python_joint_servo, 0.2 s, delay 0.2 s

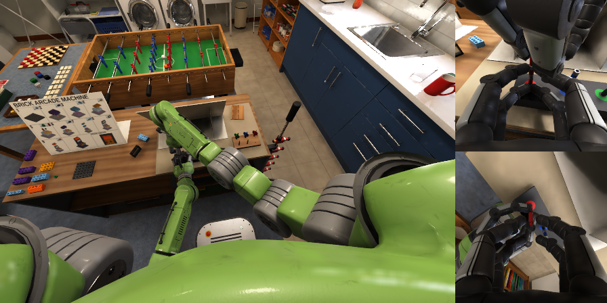R joints -39 27 45 26 139 121 -154, 513 151 887, 0 0 -100, 87 -49 0, 14, tips 18 -15 147, 18 15 147, -18 15 146, -18 -15 146. L joints -19 -35 25 92 108 35 -29, 511 166 830, 93 14 -34, 15 -99 0, 4, tips 18 10 146, 18 -10 146, -18 -7 146, -18 5 146. Torso joints 716. Base. Camera 98 -9 1545, 49 -8 -87, -16 -99 0
right.servo_j([-0.677, 0.470, 0.779, 0.461, 2.417, 2.114, -2.679])
right.gripper.move(0.014)
right.move_thumb(0.018, -0.015, 0.147)
right.move_index(0.018, 0.015, 0.147)
right.move_middle(-0.018, 0.015, 0.146)
right.move_ring(-0.018, -0.015, 0.146)
left.servo_j([-0.338, -0.615, 0.443, 1.612, 1.890, 0.607, -0.510])
left.gripper.move(0.004)
left.move_thumb(0.018, 0.010, 0.146)
left.move_index(0.018, -0.010, 0.146)
left.move_middle(-0.018, -0.007, 0.146)
left.move_ring(-0.018, 0.005, 0.146)
torso.move(0.716)
base.move(0.000, 0.000, 0.000)

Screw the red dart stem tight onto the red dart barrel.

right.servo_j([-0.676, 0.469, 0.783, 0.461, 2.415, 2.118, -2.679])
right.gripper.move(0.010)
right.move_thumb(0.019, -0.012, 0.147)
right.move_index(0.018, 0.011, 0.147)
right.move_middle(-0.018, 0.013, 0.146)
right.move_ring(-0.018, -0.013, 0.146)
left.gripper.move(0.000)
left.move_thumb(0.018, 0.006, 0.145)
left.move_index(0.018, -0.003, 0.144)
left.move_middle(-0.018, -0.001, 0.143)
left.move_ring(-0.018, -0.001, 0.143)
